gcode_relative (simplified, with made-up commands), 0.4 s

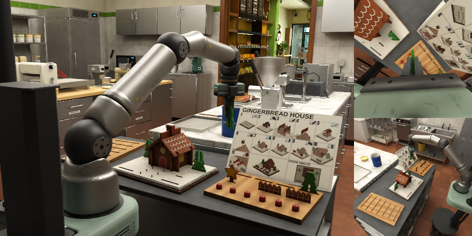R 700 -106 268, 1 0 -100, 73 -68 1, 8. Base. Camera -562 -598 525, 85 49 -20, 50 -87 1

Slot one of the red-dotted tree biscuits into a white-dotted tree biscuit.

G91 G1 X2.4 Y92.3 Z26.4 A0.1 B0.3 C-11.9 S8.0
